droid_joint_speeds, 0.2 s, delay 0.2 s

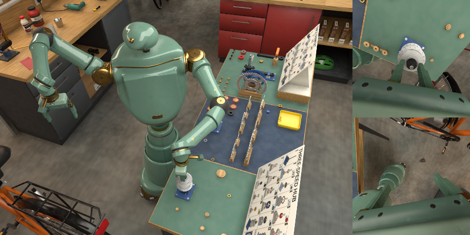R joints 18 138 -9 116 163 -93 39, 306 -420 1269, 0 0 -100, 0 -100 0, 110. L joints 83 17 -87 70 113 -105 -20, 543 90 1001, 0 0 -100, 96 -27 0, 34. Torso joints 408. Base. Camera 1226 52 2143, -68 3 -73, 13 99 -8

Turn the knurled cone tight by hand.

[0.00, 0.00, 0.00, 0.00, 0.00, 0.00, 0.00, 0.00, 0.13, 0.00, -0.24, 0.01, 0.09, 0.20, 1.95, 0.69, 0.000, 0.000, 0.000, 0.00]
